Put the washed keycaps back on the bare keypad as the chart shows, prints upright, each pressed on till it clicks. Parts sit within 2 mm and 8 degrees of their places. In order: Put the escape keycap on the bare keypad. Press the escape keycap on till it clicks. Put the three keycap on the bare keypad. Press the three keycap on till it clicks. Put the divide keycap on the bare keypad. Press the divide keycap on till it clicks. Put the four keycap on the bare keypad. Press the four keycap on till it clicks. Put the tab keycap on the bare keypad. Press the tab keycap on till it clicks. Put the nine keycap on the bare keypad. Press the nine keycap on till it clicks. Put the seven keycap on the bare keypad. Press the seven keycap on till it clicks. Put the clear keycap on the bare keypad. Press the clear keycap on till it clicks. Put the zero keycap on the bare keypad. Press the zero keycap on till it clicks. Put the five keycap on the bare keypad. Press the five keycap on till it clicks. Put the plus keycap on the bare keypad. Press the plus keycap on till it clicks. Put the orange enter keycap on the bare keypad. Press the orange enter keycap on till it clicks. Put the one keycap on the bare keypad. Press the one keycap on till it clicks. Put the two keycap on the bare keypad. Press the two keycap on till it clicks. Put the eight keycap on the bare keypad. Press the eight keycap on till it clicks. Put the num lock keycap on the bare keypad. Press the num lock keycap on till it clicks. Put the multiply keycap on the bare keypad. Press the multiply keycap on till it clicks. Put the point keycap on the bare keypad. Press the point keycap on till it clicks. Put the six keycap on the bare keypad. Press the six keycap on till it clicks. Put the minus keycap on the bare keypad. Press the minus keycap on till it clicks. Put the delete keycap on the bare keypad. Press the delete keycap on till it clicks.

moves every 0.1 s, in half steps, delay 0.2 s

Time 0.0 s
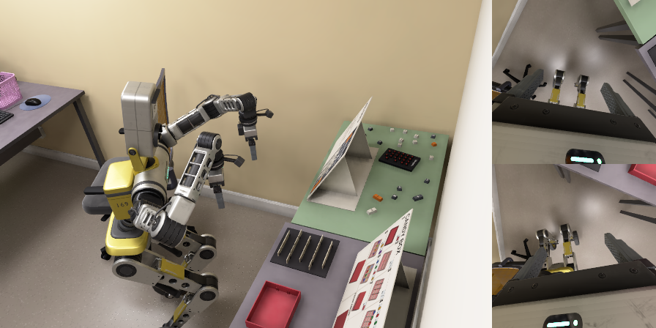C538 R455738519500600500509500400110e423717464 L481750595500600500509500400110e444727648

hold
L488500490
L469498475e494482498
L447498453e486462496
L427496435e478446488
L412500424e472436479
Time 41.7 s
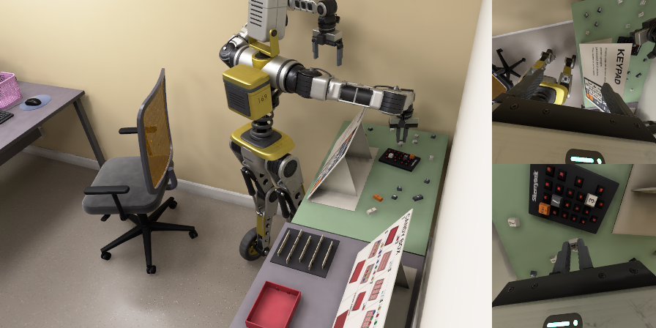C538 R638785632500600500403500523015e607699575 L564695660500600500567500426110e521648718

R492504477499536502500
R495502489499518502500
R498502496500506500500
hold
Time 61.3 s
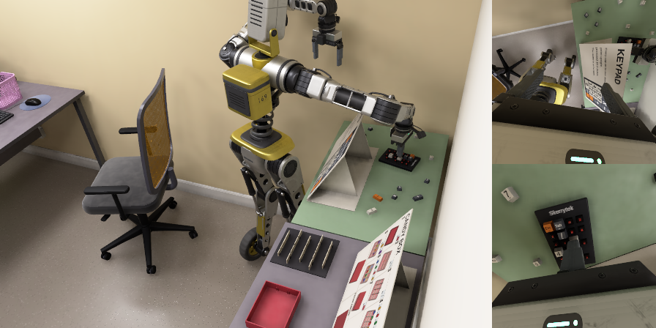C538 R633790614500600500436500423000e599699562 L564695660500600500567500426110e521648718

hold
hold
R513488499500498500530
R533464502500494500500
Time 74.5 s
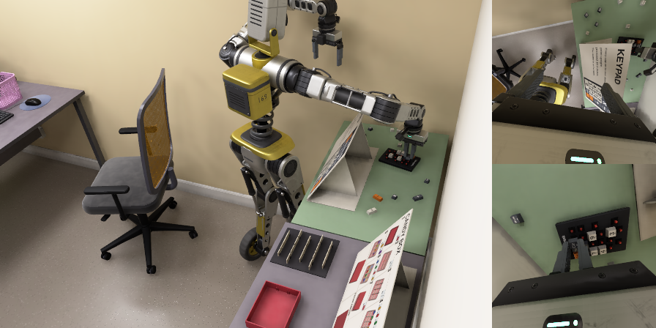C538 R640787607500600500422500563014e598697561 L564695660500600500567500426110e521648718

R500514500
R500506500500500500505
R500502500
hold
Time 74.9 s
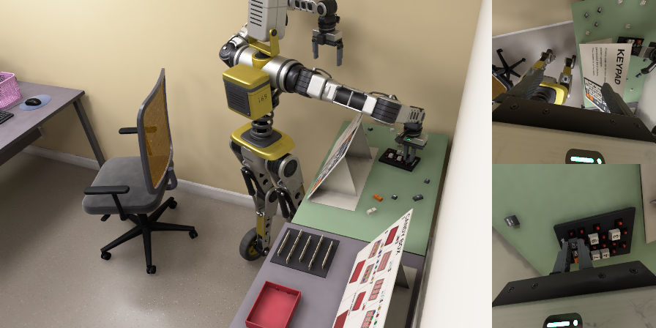C538 R640791607500600500423500564014e599698562 L564695660500600500567500426110e521648718

hold
hold
R500500500
R500498500
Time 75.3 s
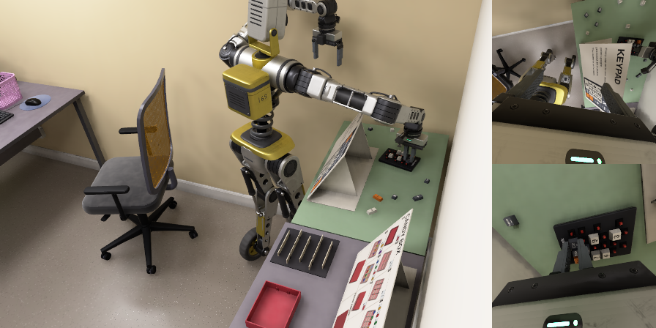C538 R640791607500600500423500564014e599699562 L564695660500600500567500426110e521648718

R500490500
R500480500
R500484500
hold
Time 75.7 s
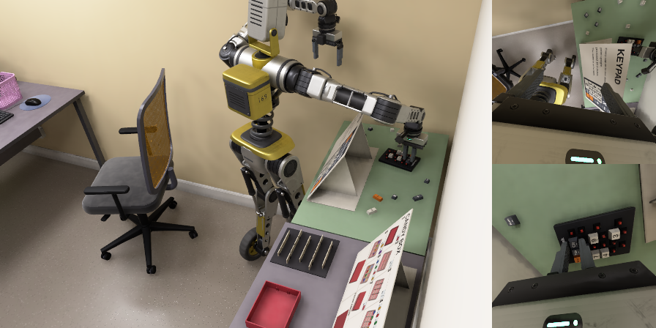C538 R640790607500600500423500564019e599698562 L564695660500600500567500426110e521648718

hold
R500500500500500500480
hold
hold
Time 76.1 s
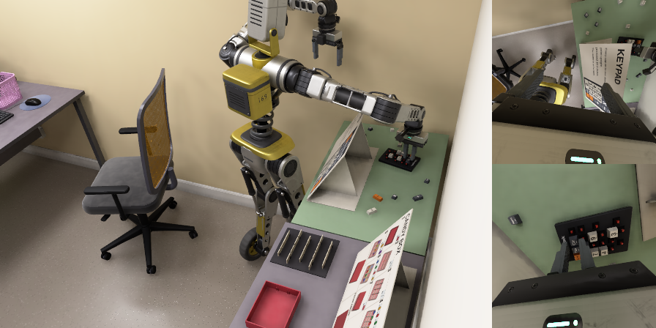C538 R640788607500600500423500564014e598697561 L564695660500600500567500426110e521648718

hold
R500504500
R500516500
R500528500
R500524500
hold
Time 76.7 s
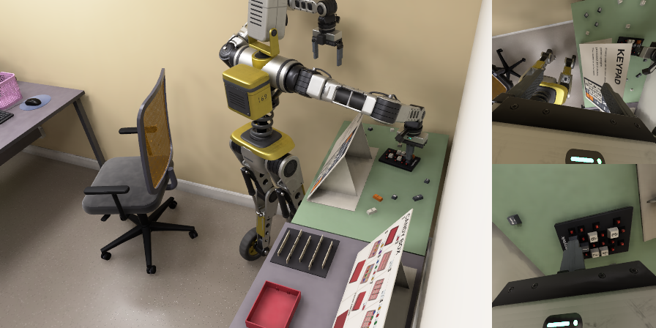C538 R640790607500600500423500564000e599698562 L564695660500600500567500426110e521648718

hold
hold
R494490491500502500530
R483468478500504500500
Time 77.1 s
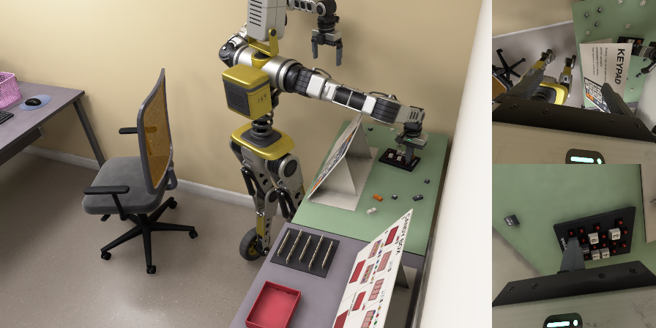C538 R640791607500600500423500564000e599699562 L564695660500600500567500426110e521648718

R462464453500510500500
R439476427500516500500
R426488411500520500500e437448440
R424492407500520500500e429448445
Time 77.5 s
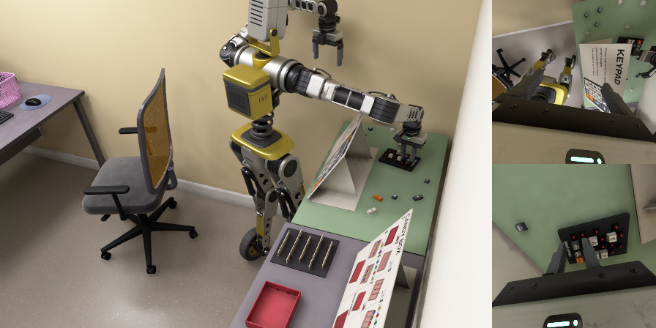C538 R636786603500600500425500566030e595694557 L564696660500600500567500426110e521648718

R424494407502520501500
R422498406502522501500
R421504404499522502500
R422506405499520502500e439454479
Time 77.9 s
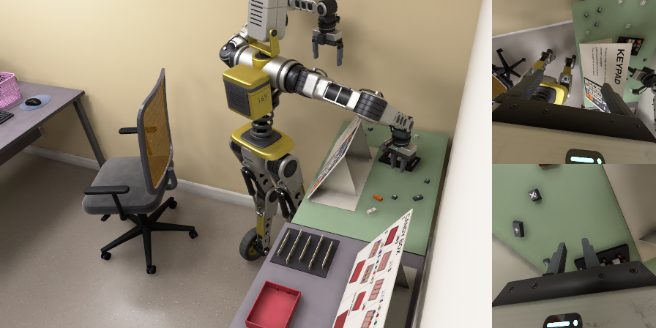C538 R621784583500600500436500577030e580683545 L564695660500600500567500426110e521648718

R422508405500520500500e438462483
R424510407500520500500e443468487
R426512411500520500500
R435512419500518500500
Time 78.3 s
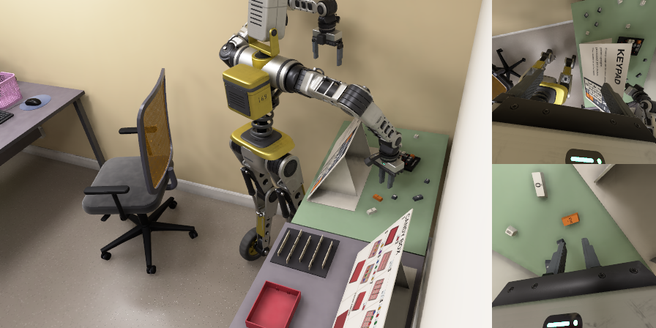C538 R606785565500600500447500585030e567673541 L564695660500600500567500426110e521648718

R451510438499512502500
R467506460499508502500
R483504478
R495502494
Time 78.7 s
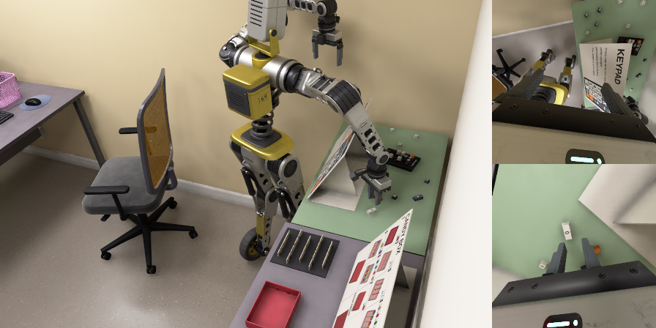C538 R590788546500600500459500591030e559668539 L564695660500600500567500426110e521648718

hold
hold
hold
R503518500500502500500
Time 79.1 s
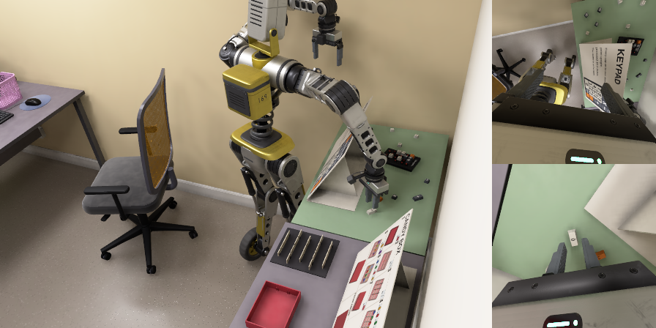C538 R588788544500600500461500592030e558668539 L564695660500600500567500426110e521648718

R504536498e520528497
R504538498
R503526500
R500514500
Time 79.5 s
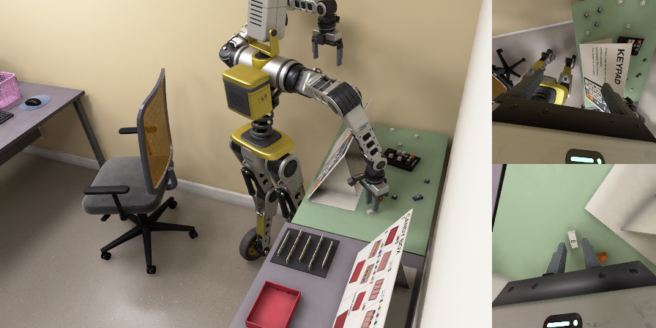C538 R589792543500600500462500593030e560671539 L564695660500600500567500426110e521648718

R500508500
hold
hold
hold
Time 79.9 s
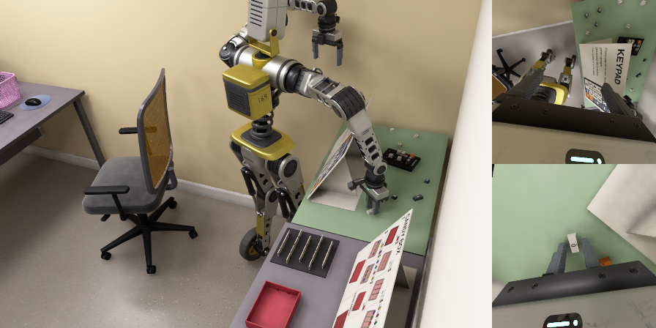C538 R589796543500600500462500593030e563674539 L564695660500600500567500426110e521648718

R498500499500500500482
hold
hold
hold
R500484500
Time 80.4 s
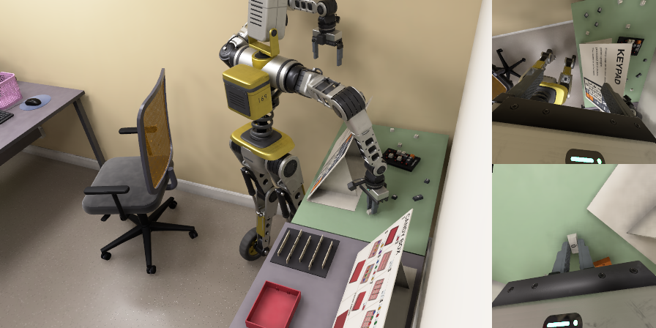C538 R589796543500600500462500593014e563674539 L564695660500600500567500426110e521648718

R500454500
R500448500
R500472500
R502494501
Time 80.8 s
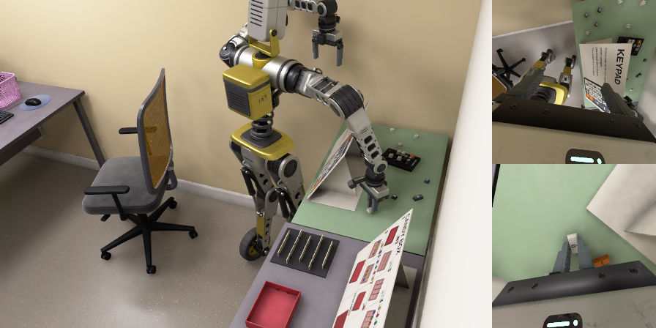C538 R589792543500600500462500593015e560671539 L564695660500600500567500426110e521648718

hold
hold
hold
R508498520500496500500
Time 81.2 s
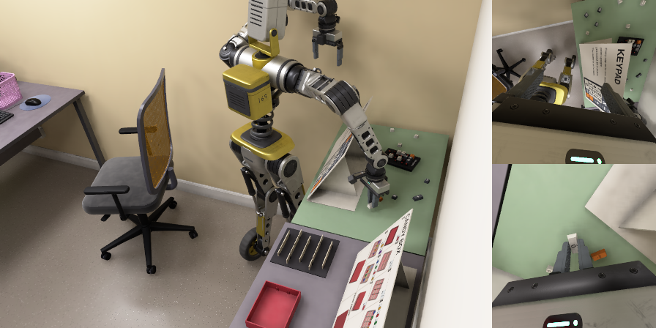C538 R589788543500600500462500593015e557668539 L564695660500600500567500426110e521648718

R519496543500494500500e515502503
R530492568500490500500
R538490584500486500500
R542490596500484500500
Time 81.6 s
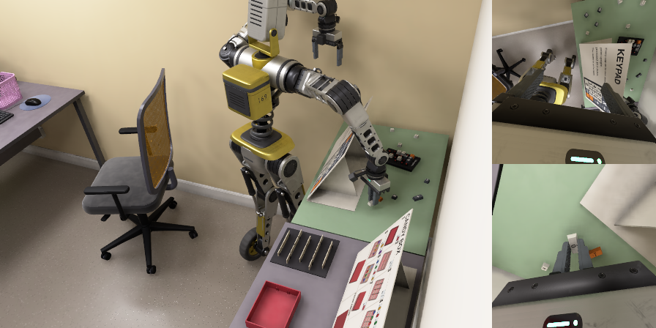C538 R591787548500600500460500592015e559668539 L564695660500600500567500426110e521648718

R546492601500484500500
R548492605500482500500e546538508
R547494607500482500500e551546512
R547496607500484500500
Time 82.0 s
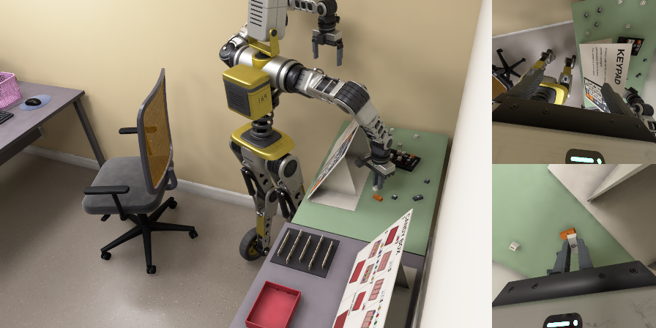C538 R598786564500600500451500587015e568671541 L564695660500600500567500426110e521648718

R548498605500484500500
R548500605501482498500
R548502605501482498500
R548506605500482500500
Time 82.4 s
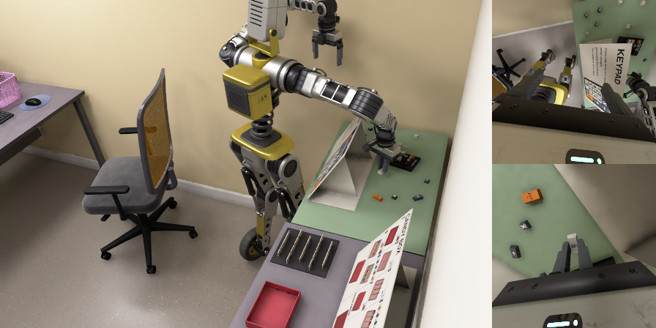C538 R608784587500600499441500581015e580682545 L564695660500600500567500426110e521648718

R546506604500484500500
R542508599500484500500
R539508589500486500500
R530506568501488498500
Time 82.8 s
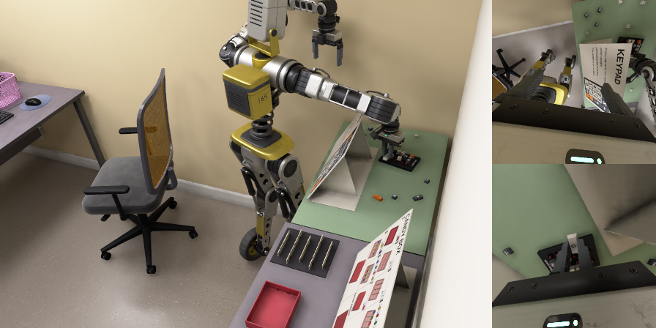C538 R620785612500600500430500571015e594693556 L564695660500600500567500426110e521648718

R520504544501492498500
R509502521
hold
hold
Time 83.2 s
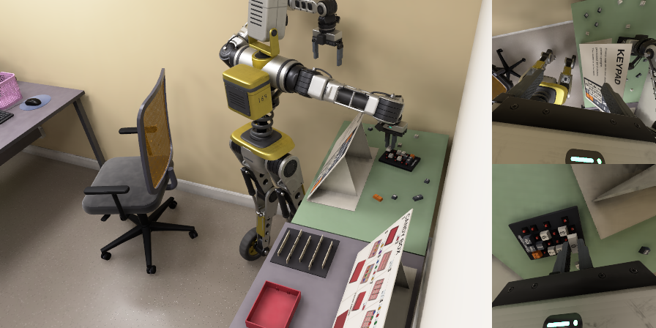C538 R626787627500600500424500565015e602701567 L564695660500600500567500426110e521648718

hold
R500508497500498500500
R500516497500496500500
R500520500
R500520500
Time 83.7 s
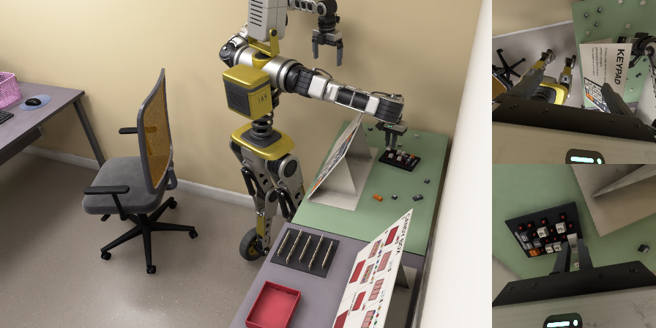C538 R627787628500600500423500564015e602701568 L564695660500600500567500426110e521648718

R500514500
R500508500500500500504
hold
hold
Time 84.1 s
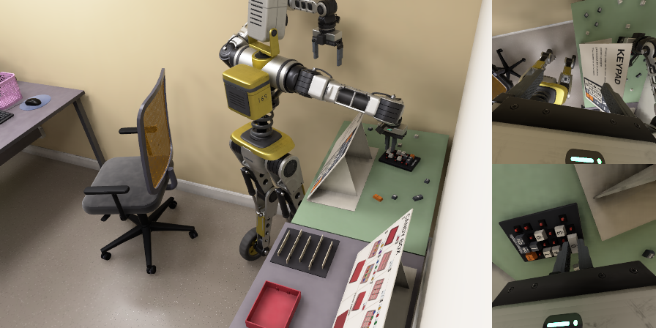C538 R626791628500600500423500563015e603703569 L564695660500600500567500426110e521648718

hold
R500498500
R500488500
R500478500
R500482500
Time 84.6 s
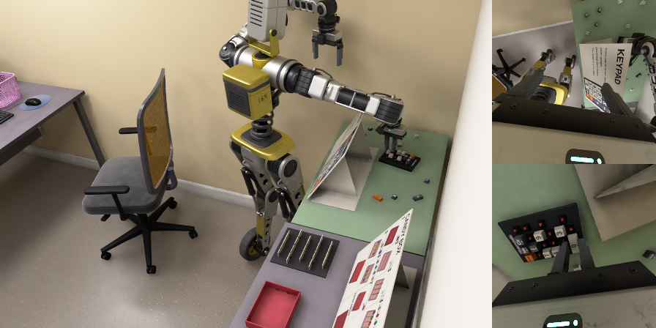C538 R626791628500600500423500563019e603703569 L564695660500600500567500426110e521648718

hold
hold
hold
R500502500500500500481
hold
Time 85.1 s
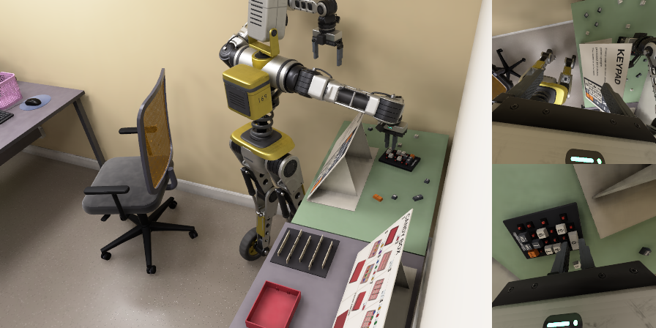C538 R627788628500600500423500563019e602702568 L564695660500600500567500426110e521648718

R500500500
hold
R500508500
R502524501
R500528500
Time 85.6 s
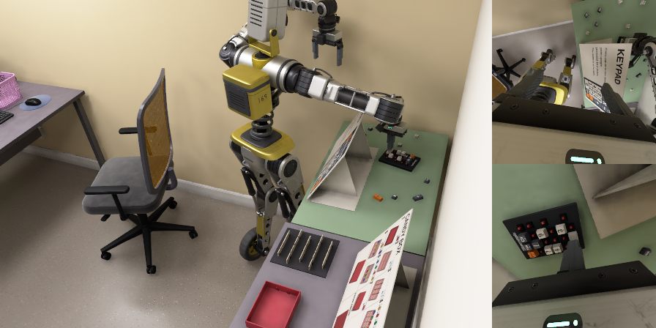C538 R626788628500600500423500563000e602702568 L564695660500600500567500426110e521648718

R500516500
hold
hold
R509488509502498501530
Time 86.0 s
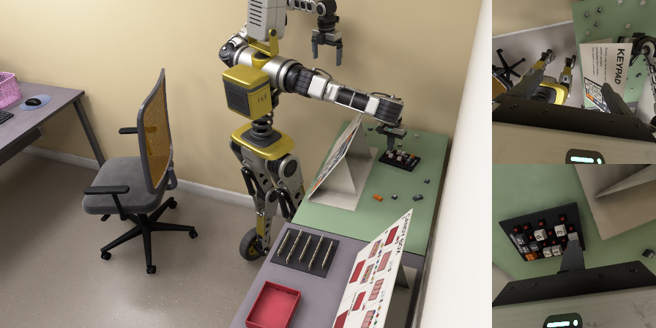C538 R627791628501600500423501563000e603703569 L564695660500600500567500426110e521648718

R522466521502494501500
R548468546500486500500e522500538
R565490564500480500500
R560506560500482500500
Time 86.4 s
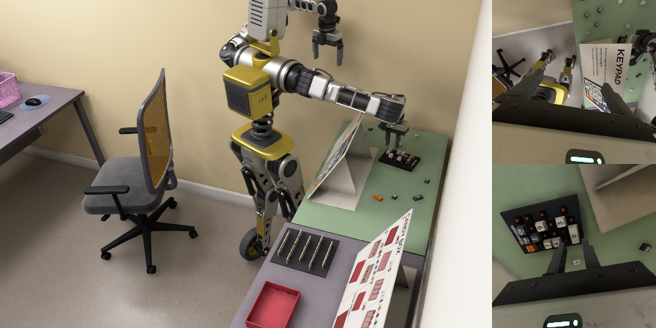C538 R630787631500600501421499561030e603703569 L564696660500600500567500426110e521648718

R541512539500488500500
R520508520
hold
hold
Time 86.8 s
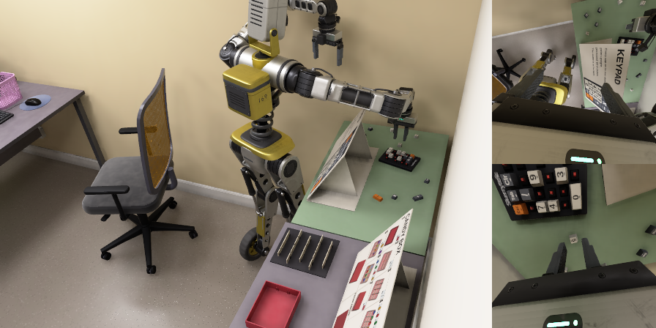C538 R640788641499600500415499552030e609706582 L564695660500600500567500426110e521648718

R500500500
R500504500
R500518500498498499500
R501534498
R500536500
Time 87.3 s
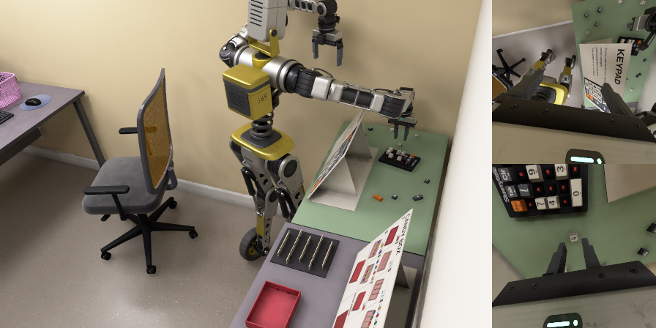C538 R641788642500600501414500552030e609707583 L564695660500600500567500426110e521648718

R500528500
R500516500
R500508500
hold
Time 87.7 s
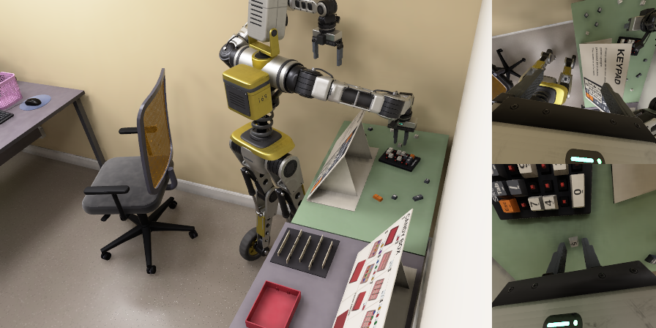C538 R641795642500600500414500551030e609709585 L564695660500600500567500426110e521648718

hold
R500500500500500500482
hold
hold
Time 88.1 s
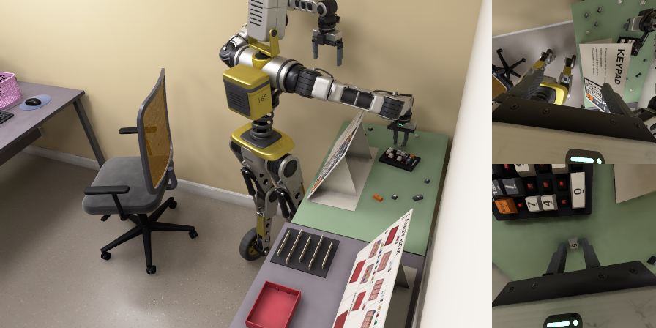C538 R641796642500600500414500551030e609710586 L564695660500600500567500426110e521648718

hold
R500496500
R500470500
R500446500
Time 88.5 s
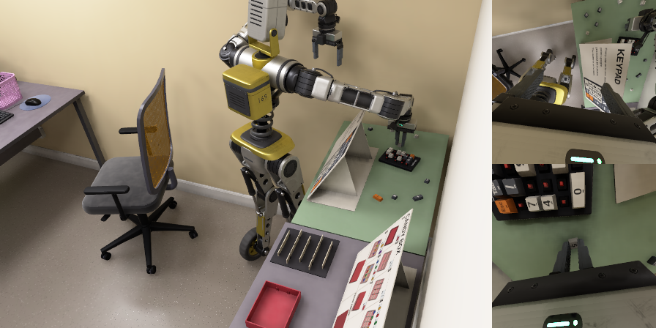C538 R641796642500600500414500551015e609710586 L564695660500600500567500426110e521648718

R500458500
R501484498
hold
R500500500
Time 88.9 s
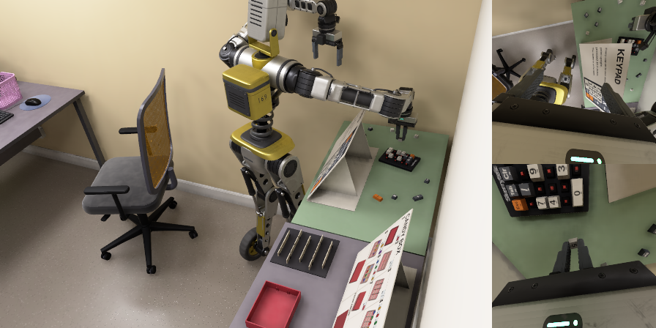C538 R641788642500600500414500551015e609707583 L564695660500600500567500426110e521648718

R498500499500498500500
R498500496500482500500
R497498490500464500500
R494496484500442500500
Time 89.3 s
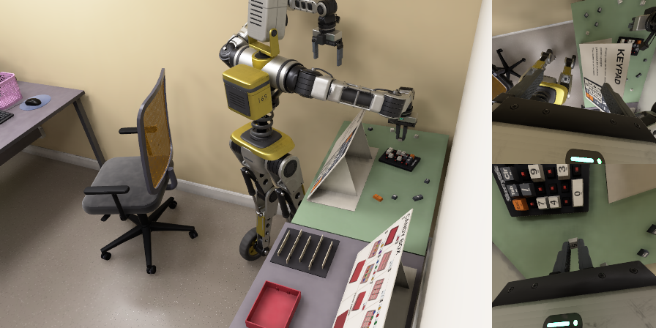C538 R641788642500600500414500550015e609707583 L564695660500600500567500426110e521648718

R492494480500424500500
R491494479500412503500
R490494476499408502500
R490494476500406500500
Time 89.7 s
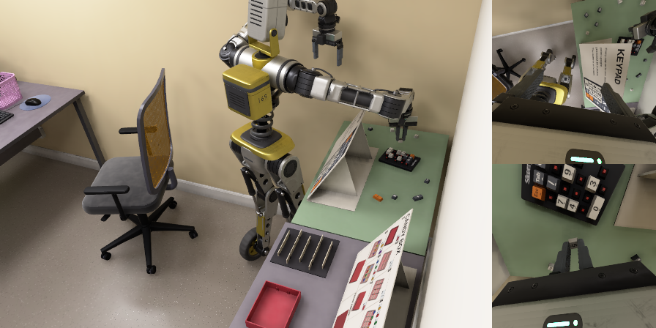C538 R640787639500600500401500513015e608706580 L564695660500600500567500426110e521648718

R490494476500406500500
R489496477502406501500
R490498476502404501500e492484480
R490498476500404500500
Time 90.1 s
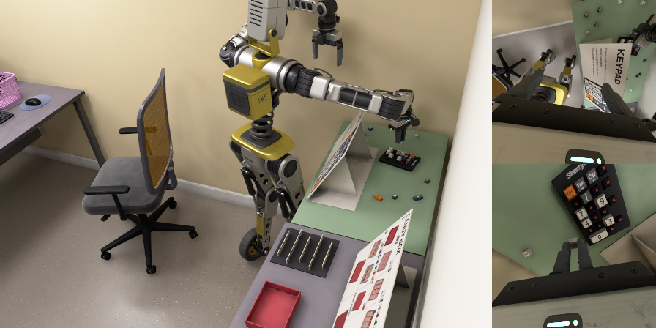C538 R638786633500600500420500440015e606704575 L564695660500600500567500426110e521648718

R491498479500406500500
R489502475499406502500
R490502476499404502500
R490502476500404500500
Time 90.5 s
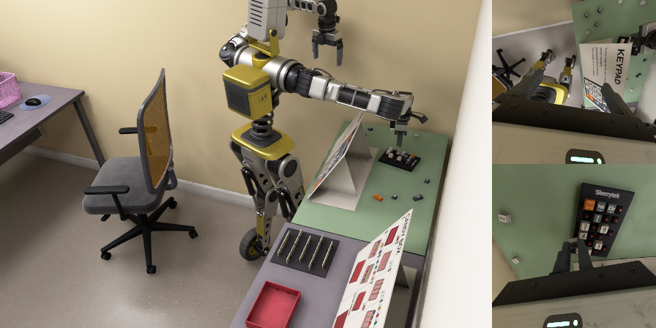C538 R636785628500600500477500403015e605701571 L564695660500600500567500426110e521648718

R490504476500406500500
R492504477500412500500
R492504480500420500500
R493504485500438500500
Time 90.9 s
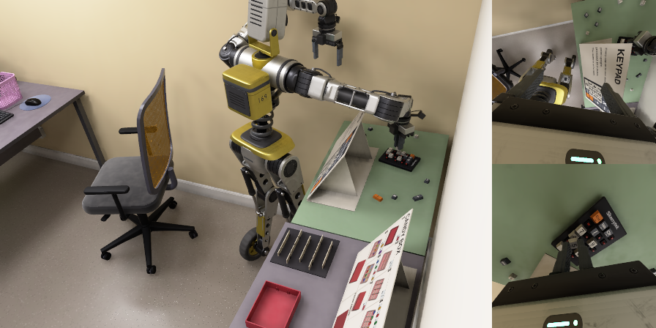C538 R634786623500600500545500410015e602700567 L564695660500600500567500426110e521648718

R495502489500458500500
R499500494500480500500
R500500497500494500500
hold
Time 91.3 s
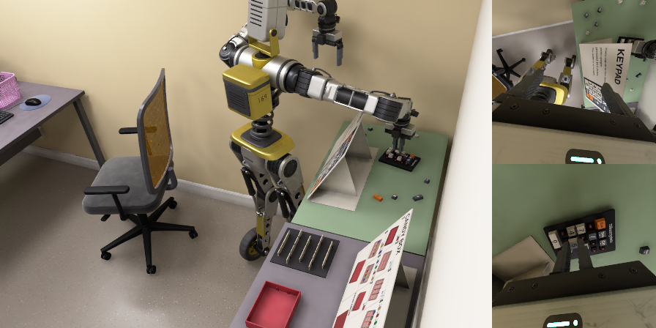C538 R632787620500600500576500435015e601699565 L564695660500600500567500426110e521648718

hold
R499508502500500500500
R497514500500498500500
R498518499
R500514500
